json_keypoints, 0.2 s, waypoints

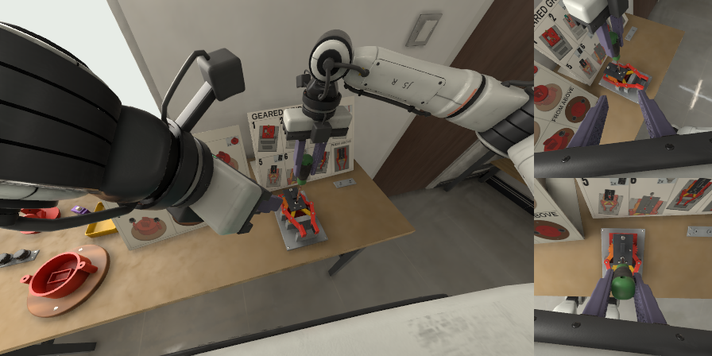R 456 -171 224, 0 0 -100, -5 -100 0, 33. L 331 -36 316, 37 -46 -81, -77 -64 0, 52. Base. Head -10 49. Camera 147 -14 568, 65 -12 -75, -17 -98 0
{"right": {"points": [455.9, -170.9, 344.2, 456.9, -144.2, 224.3, 454.5, -196.8, 224.1]}, "left": {"points": [286.1, 18.5, 412.7, 303.2, -59.3, 316.0, 358.7, -13.2, 315.6]}, "base": [0.0, 0.0, 0.000], "head": [-0.175, 0.848]}

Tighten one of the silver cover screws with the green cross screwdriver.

{"right": {"points": [455.8, -170.9, 340.2, 458.3, -160.8, 220.2, 453.1, -180.2, 220.1]}, "left": {"points": [286.0, 18.3, 412.7, 303.1, -59.5, 316.0, 358.6, -13.4, 315.7]}}
